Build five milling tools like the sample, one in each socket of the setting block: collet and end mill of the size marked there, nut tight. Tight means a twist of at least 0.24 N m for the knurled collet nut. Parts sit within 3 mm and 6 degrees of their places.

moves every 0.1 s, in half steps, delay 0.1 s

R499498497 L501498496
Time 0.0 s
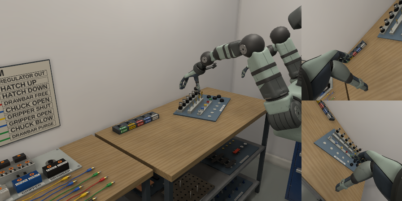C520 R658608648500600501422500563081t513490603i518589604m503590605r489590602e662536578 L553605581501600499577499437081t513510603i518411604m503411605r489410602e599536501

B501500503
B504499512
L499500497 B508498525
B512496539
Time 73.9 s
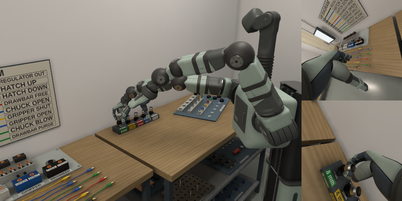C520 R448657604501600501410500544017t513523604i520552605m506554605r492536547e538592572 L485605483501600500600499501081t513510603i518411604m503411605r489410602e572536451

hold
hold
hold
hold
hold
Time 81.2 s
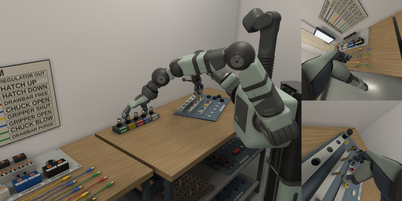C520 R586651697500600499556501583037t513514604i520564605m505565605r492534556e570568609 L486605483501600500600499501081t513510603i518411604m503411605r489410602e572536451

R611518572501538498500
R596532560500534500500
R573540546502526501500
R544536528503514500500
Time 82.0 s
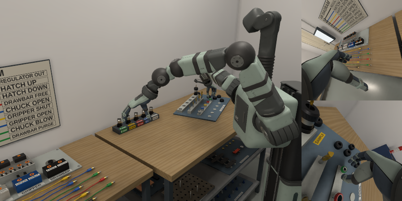C520 R611662714501600499578500562037t513514604i520564605m505565605r492534556e591592627 L486605483501600500600499501081t513510603i518411604m503411605r489410602e572536451

R503498497
hold
hold
R500498497
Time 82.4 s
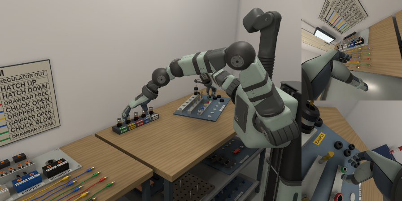C520 R611662714500600499578500562037t513514604i520564605m505565605r492534556e591592627 L486605483501600500600499501081t513510603i518411604m503411605r489410602e572536451

R498498496
hold
hold
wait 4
R504510498
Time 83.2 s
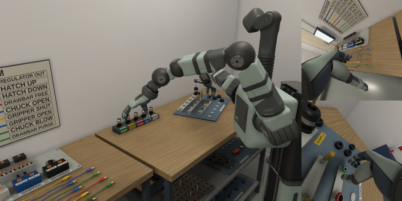C520 R611662714501600499578500562037t513514604i520564605m505565605r492534556e591592627 L486605483501600500600499501081t513510603i518411604m503411605r489410602e572536451

R507522498
R508528499
R504522498
R503512497
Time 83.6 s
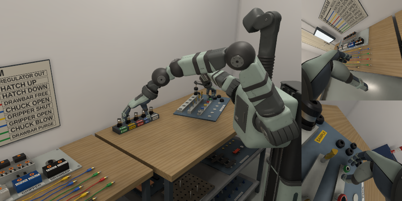C520 R611666714501600499578500562037t513514604i520564605m505565605r492534556e592596627 L486605483501600500600499501081t513510603i518411604m503411605r489410602e572536451

hold
hold
Rt500501500i499498500m500498500
Rt500505500i499495500m500495500
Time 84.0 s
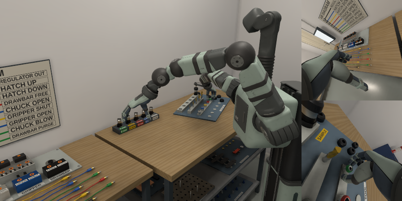C520 R611668714500600499578500562037t513514604i520564605m505565605r492534556e592597627 L486605483501600500600499501081t513510603i518411604m503411605r489410602e572536451

Rm500495500
Rt500504500i500495500m500495500
Rt500503500i500496500m500495500
Rt499503500i500496500m500495500
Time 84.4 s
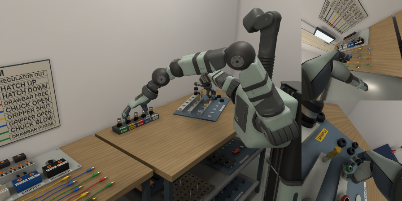C520 R611668714500600499578500562028t513519604i520559605m505559605r492534556e592597627 L486605483501600500600499501081t513510603i518411604m503411605r489410602e572536451

Rt499503500i500495500m500495500
Rt500504500i500495500m500495500
Rt500504500i500495500m500495500
Rt500504500i500495500m500495500
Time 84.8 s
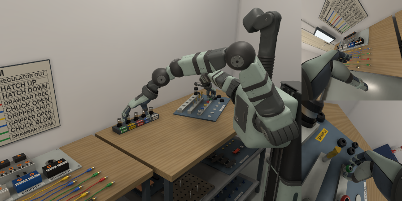C520 R611668714500600499578500562019t512522604i520553605m505553605r492534556e592597627 L486605483501600500600499501081t513510603i518411604m503411605r489410602e572536451

Rt500501500i500499500m500499500
Rt501504499i500498499m500498499r500500499
Rt501509497i499497498m500496497r500500497
Rt501511497i499495498m500495497
